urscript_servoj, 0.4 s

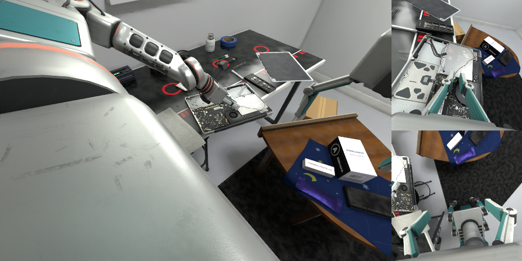R joints 130 4 -95 88 -97 107 -131, 493 47 254, 0 0 -100, 0 -100 0, 144. L joints -48 104 34 124 43 -32 75, 606 379 39, 68 -24 -69, -26 -96 8, 16. Torso joints 184. Camera 160 61 511, 38 50 -78, 80 -61 0
servoj([2.2736, 0.0701, -1.6543, 1.5404, -1.6900, 1.8714, -2.2948]) # right
rq_move(0) # right
servoj([-0.8318, 1.8074, 0.5926, 2.1599, 0.7509, -0.5574, 1.3100]) # left
rq_move(227) # left
set_torso([0.184])

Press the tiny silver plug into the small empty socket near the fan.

servoj([2.2741, 0.0696, -1.6544, 1.5392, -1.6899, 1.8718, -2.2956]) # right
servoj([-0.8255, 1.8083, 0.5859, 2.1523, 0.7615, -0.5464, 1.2966]) # left
